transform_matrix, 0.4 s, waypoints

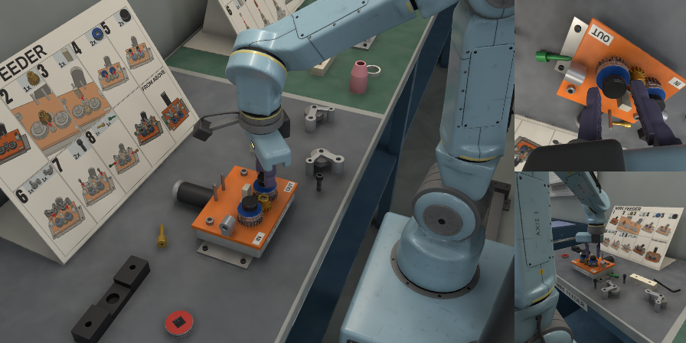R 360 136 92, 0 0 -100, -68 73 0, 31. Camera 63 773 698, 33 -68 -66, -91 -41 -3
matrix: -0.729 -0.684 0.000 0.360 -0.684 0.729 -0.001 0.136 0.000 -0.001 -1.000 0.092; gripper: 0.031

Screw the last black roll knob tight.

matrix: -0.058 -0.998 0.002 0.365 -0.998 0.058 0.001 0.147 -0.001 -0.002 -1.000 0.092
